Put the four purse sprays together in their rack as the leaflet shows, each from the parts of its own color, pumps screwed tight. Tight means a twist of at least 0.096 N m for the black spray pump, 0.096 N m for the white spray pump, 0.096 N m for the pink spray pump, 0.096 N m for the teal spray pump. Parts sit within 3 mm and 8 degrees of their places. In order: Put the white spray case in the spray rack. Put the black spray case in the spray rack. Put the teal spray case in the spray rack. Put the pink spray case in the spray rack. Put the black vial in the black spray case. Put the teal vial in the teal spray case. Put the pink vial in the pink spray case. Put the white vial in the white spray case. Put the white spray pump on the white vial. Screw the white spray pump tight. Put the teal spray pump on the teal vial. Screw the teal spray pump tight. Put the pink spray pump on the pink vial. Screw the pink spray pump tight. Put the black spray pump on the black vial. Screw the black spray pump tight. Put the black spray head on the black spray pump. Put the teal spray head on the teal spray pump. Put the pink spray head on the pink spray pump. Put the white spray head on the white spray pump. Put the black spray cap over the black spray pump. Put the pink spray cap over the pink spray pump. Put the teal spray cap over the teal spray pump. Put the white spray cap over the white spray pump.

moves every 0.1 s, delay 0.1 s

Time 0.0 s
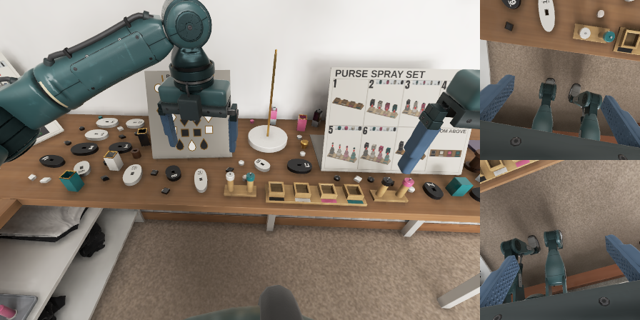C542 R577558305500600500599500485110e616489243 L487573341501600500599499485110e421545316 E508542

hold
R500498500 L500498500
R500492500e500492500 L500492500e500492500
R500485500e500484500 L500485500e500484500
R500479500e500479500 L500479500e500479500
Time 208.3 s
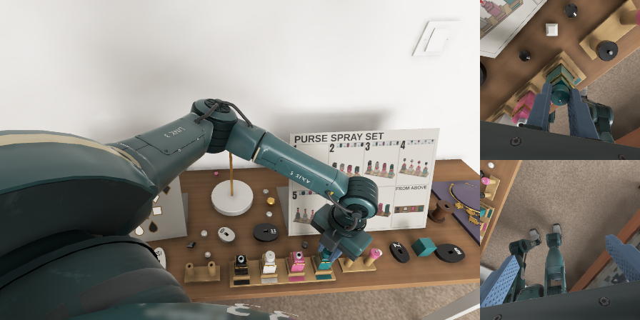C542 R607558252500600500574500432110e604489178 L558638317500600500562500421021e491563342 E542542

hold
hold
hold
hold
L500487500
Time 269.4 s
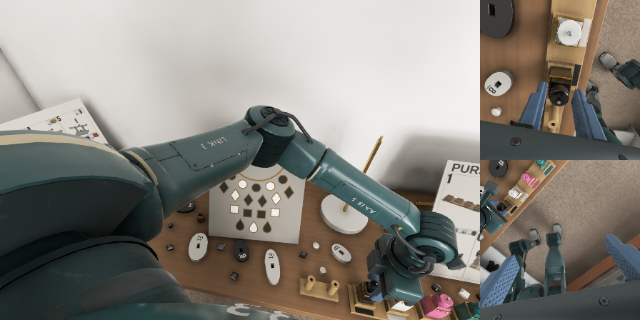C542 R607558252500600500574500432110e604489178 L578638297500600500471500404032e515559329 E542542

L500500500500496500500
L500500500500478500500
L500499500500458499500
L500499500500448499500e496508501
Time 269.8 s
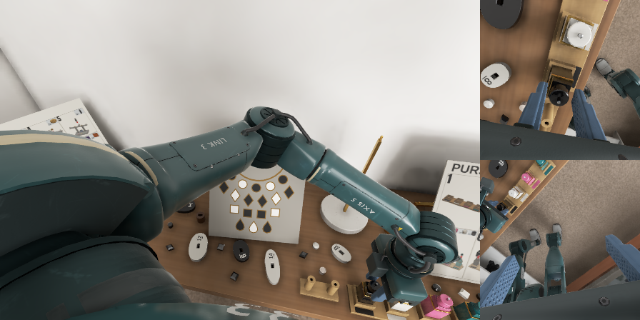C542 R607558252500600500574500432110e604489178 L578638297500600500494500400032e515560329 E542542

L500500500500447500500
L500500500500447500500
L500500500500447500500
L500500500500446500500
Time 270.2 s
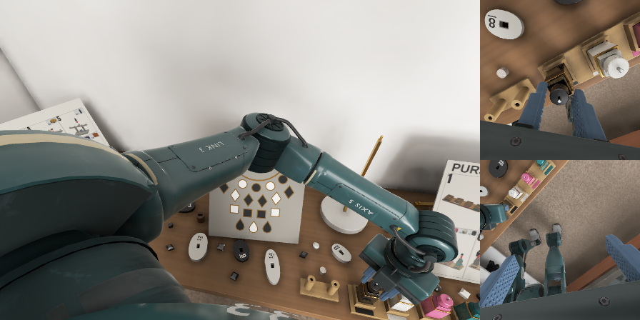C542 R607558252500600500574500432110e604489178 L578637297500600500567500426032e514562329 E542542

L500500500501447500500
L500500500501447499500
L501500500500447499500
L500501500500447500500
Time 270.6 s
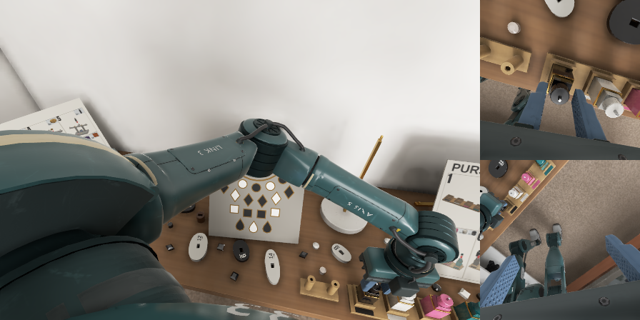C542 R607558252500600500574500432110e604489178 L578637297500600500600500497032e513565329 E542542

L500500500500447500500
L500500500500447500500
L500500500500446500500
L500501500501447500500
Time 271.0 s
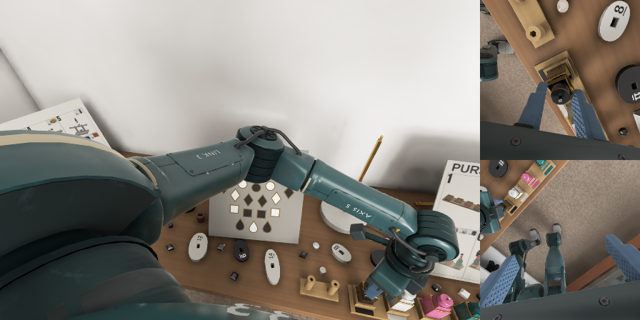C542 R607558252500600500574500432110e604489178 L578637297500600499572501570032e512568328 E542542

L500500500501447499500
L500500499500447499500
L500500500500447500500
L500500500500447500500
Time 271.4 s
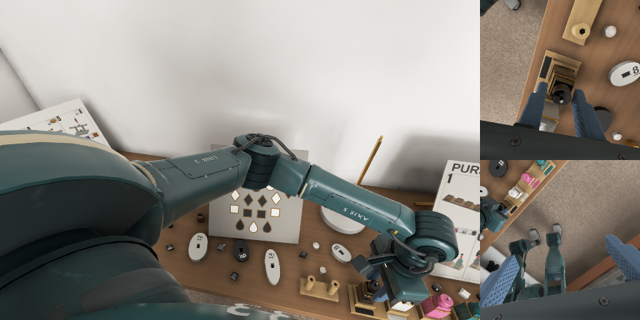C542 R607558252500600500574500432110e604489178 L578637297500600500500500600032e510572328 E542542

L500500500501446500500
L500500500501447500500e497513494
L500500499500447500500
L500500500500447500500
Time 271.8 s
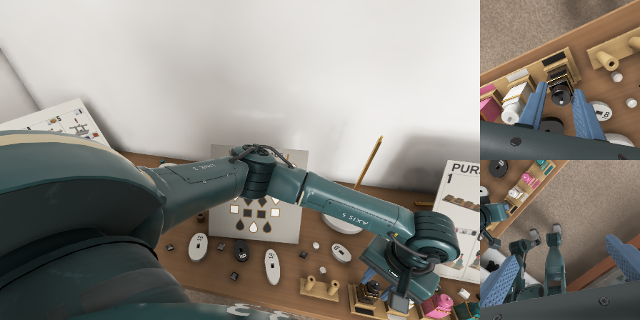C542 R607558252500600500574500432110e604489178 L578637297500600500421500561032e509578325 E542542

L500500500501450500500
L500500500501465500500
L500500500500483500500
L501500500500494500500
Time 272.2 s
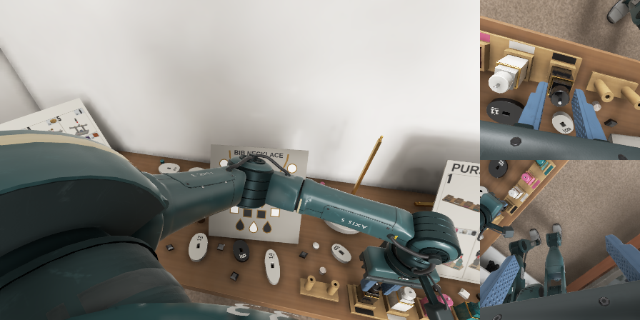C542 R607558252500600500574500432110e604489178 L578637297500600500401500514032e508581324 E542542

hold
L500500500
L500500500500500499468
hold
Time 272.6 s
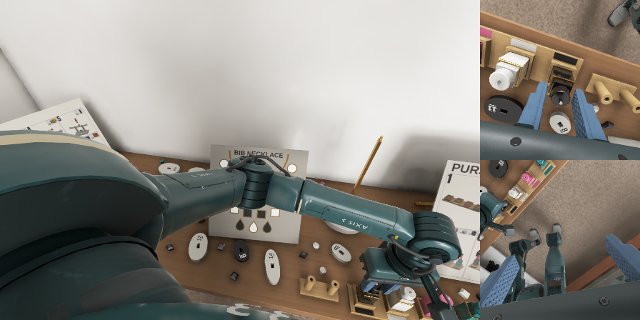C542 R607558252500600500574500432110e604489178 L578637297500600500401500511032e508581323 E542542

hold
hold
L500500500500504501500
L500500500500523501500
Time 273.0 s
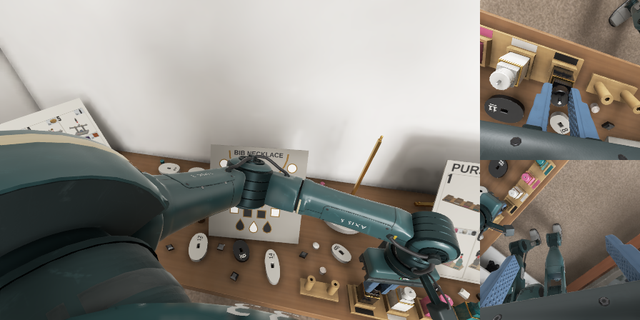C542 R607558252500600500574500432110e604489178 L578637297500600500401500512021e508581323 E542542

L500501500500543500500
L500501500499552500500
L500501500499553500500
L500501500500553500500
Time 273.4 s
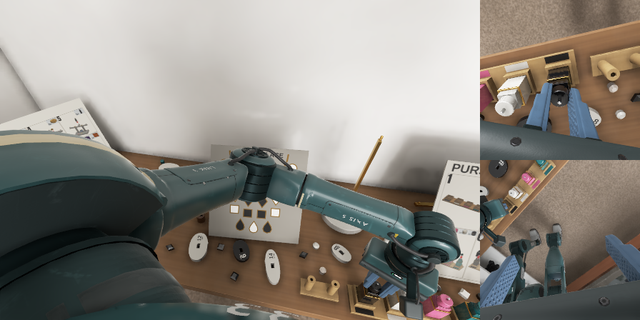C542 R607558252500600500574500432110e604489178 L578637297500600500427500568021e509578325 E542542

L500501500500554500500
L500501500500555500500
L500501500499554500500
L501501500499553500500
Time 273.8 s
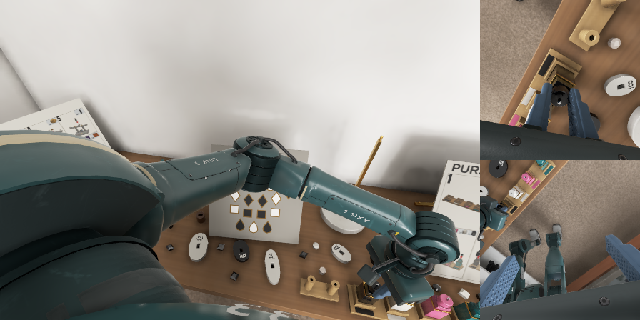C542 R607558252500600500574500432110e604489178 L578637297500600500499500600021e511573327 E542542

L501501500499554500500
L500501500500554500500
L500501500500555500500
L501501500500554500500
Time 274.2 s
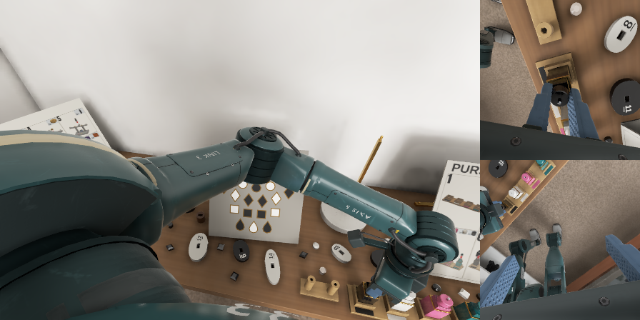C542 R607558252500600500574500432110e604489178 L578637297500600500579500561021e512568328 E542542

L501501500499554500500
L501501499499554500500
L500501499499553500500
L500501499500554500500
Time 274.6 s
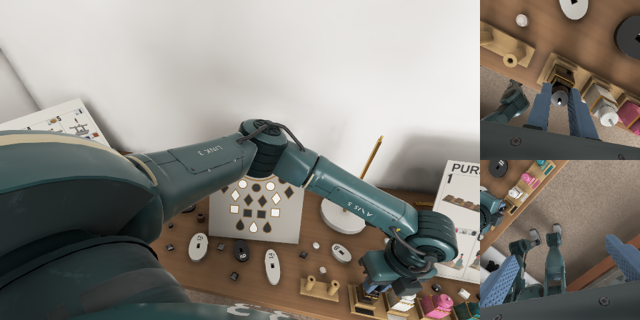C542 R607558252500600500574500432110e604489178 L578638297500600500600500495021e513565329 E542542

L500501499500554500500
L500501499499554500500
L500501500499554500500
L500501499499554500500
